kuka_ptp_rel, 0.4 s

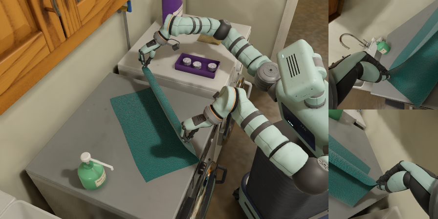R joints 102 105 -53 91 111 -81 47, 624 -465 136, 17 -2 -99, 98 -12 17, 0, tips 11 38 104, 18 43 106, 3 38 104. L joints 138 43 -76 91 102 -98 102, 625 -35 135, 17 -2 -99, -98 14 -17, 0, tips 14 -36 105, 15 -47 106, 4 -40 105. Torso joints 55. Camera 894 500 892, -23 -65 -72, -93 36 -3

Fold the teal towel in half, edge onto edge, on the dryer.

R: PTP_REL {A1 3.33, A2 -11.04, A3 -5.06, A4 -9.14, A5 -9.47, A6 1.04, A7 4.22}
R: GRIP(0.1)
L: PTP_REL {A1 -2.95, A2 -4.29, A3 -2.04, A4 -10.73, A5 -3.58, A6 1.16, A7 -1.55}
